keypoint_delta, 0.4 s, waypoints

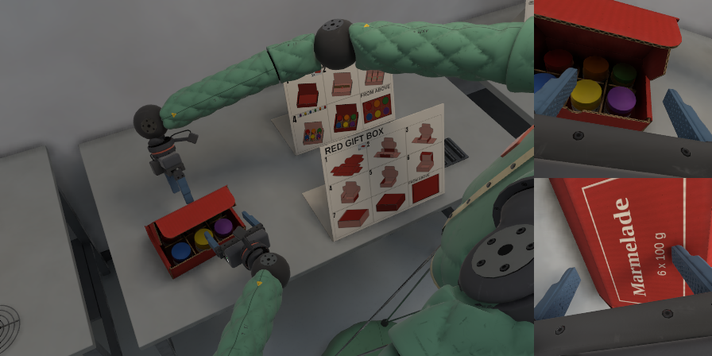R -200 931 651, 32 82 -48, 46 -57 -68, 110. L -70 940 554, -52 35 77, 83 0 56, 103. Base. Camera 1076, 3 80 61, 100 -4 0

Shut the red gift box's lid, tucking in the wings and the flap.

R500499499497503506501500498 L500464468505548473523548485 B500500500
